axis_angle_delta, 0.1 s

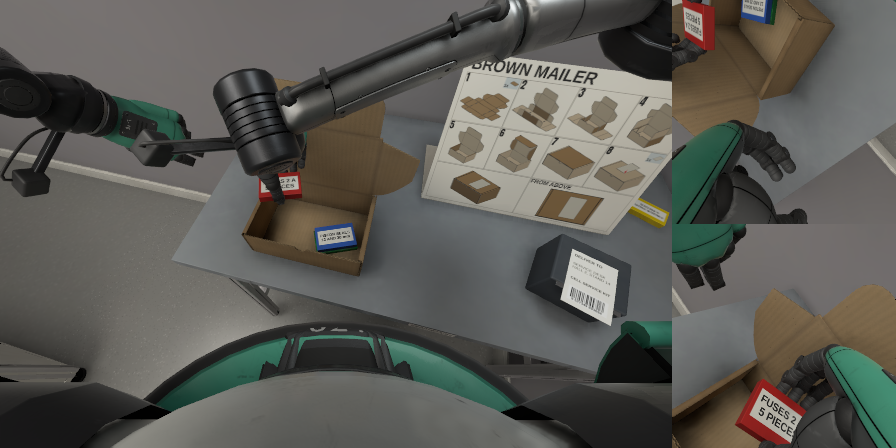R 362 97 181, 0 1 -100, 98 18 0, 43, tips 15 16 124, 21 74 125, 4 74 125, -12 74 122, -27 71 109. L 445 307 174, 60 33 -73, 1 91 42, 34, tips 15 -22 124, 24 -71 125, 6 -72 125, -10 -40 66, -22 -40 59. Base. Head 0 57. Camera 91 0 514, 50 0 -87, 0 -100 0

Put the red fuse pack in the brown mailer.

right position: 0.1 0.0 -5.6; rotation: 0.58 -0.12 0.80 0.6; gripper: 2.8; thumb: 0.0 1.5 -0.2; index: 0.0 -0.7 -0.1; middle: 0.0 -0.5 -0.1; ring: 0.0 -0.2 0.0; little: 0.0 0.0 0.0
left position: 0.0 0.0 0.0; gripper: 3.4; thumb: 0.0 0.0 0.0; index: 0.0 0.0 0.0; middle: 0.0 0.0 0.1; ring: 0.0 0.0 0.0; little: 0.0 0.0 0.0
base: 0.0 0.0 0.0
